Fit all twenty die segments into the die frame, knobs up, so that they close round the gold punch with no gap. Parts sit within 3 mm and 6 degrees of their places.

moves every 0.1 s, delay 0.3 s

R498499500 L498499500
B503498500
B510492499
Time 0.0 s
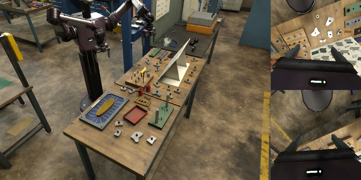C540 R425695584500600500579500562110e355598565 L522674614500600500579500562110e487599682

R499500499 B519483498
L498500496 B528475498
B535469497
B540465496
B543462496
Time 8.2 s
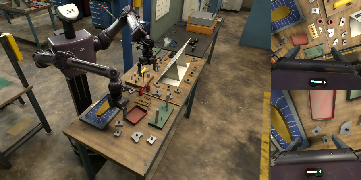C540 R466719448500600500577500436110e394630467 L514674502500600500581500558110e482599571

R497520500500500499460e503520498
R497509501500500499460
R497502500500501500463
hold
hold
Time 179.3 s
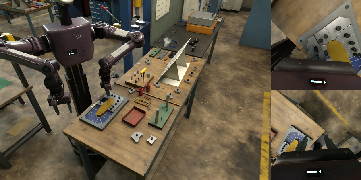C540 R393692427501600500403501474059e324598444 L440734514499600500535500406012e498634548

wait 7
L501497500499500499500
hold
hold
L500498500499500500500
hold
L500499500
L500500501
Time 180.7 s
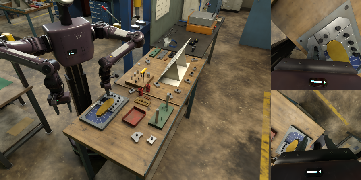C540 R393692427501600500403501474059e324598444 L440733514500600500535500406012e498634548

L500501501
L500501500
L500500500
L500500500
hold
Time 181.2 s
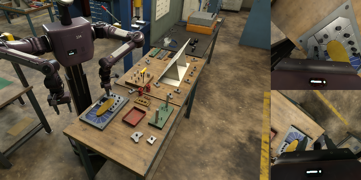C540 R393692427501600500403501474059e324598444 L440734514500600499535499406012e498635548

L500499500
L500499500
hold
hold
hold
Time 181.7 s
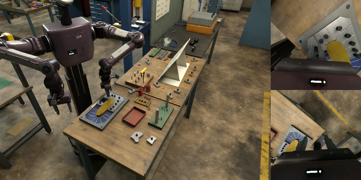C540 R393692427501600500403501474059e324598444 L440735514500600499535500406012e498635548

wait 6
L500499500
hold
hold
L500500500
hold
L500500501
hold
hold
hold
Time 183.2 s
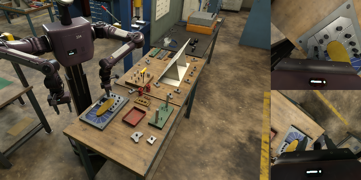C540 R393692427501600500403501474059e324598444 L440735514499600499535499406012e498636548

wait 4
L500498501500500500500
hold
hold
hold
L499500501500500500514
L499500501500500500507
hold
hold
hold
L500499501
L501497501
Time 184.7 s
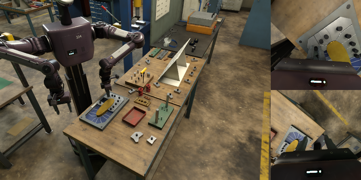C540 R393692427501600500403501474059e324598444 L440735514499600499535500406026e498636548

L501489500499500499500
L503480501499501499500
L508473503500506500500
L512473507501511500500
L516485509500515500500
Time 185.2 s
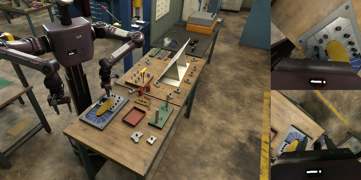C540 R393692427501600500403501474059e324598444 L440732513500600499535499406019e498633549

L518496509500516500505
L520501509500517499500
L520502509500517499500
L520502509500517500500e504495522
L520501510500517500508
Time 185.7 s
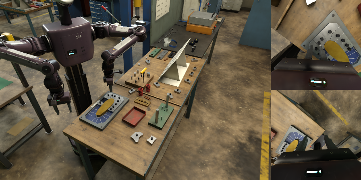C540 R393692427501600500403501474059e324598444 L448724517500600499511499401019e502627561

L519500510500517500500
L520499510500517499500
L521500509500517499500
L521501510501517500504
L521502510500517500500
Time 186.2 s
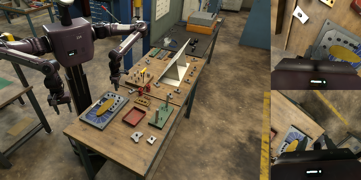C540 R393691427501600500403501474059e324599445 L460725522500600499478499403027e504626575

L521503509500517499500e499498518
L520502510500517499500
L519501510500517500500
L520501510500517500500
L520503510500517499500
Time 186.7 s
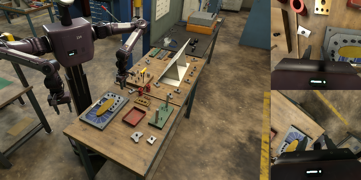C540 R393692427501600500403501474059e324599445 L472726527500600499447500415031e503625587

L520508510500517499500
L519514508500515500500
L512522505500510500500
L506526502
L502519500500501499500
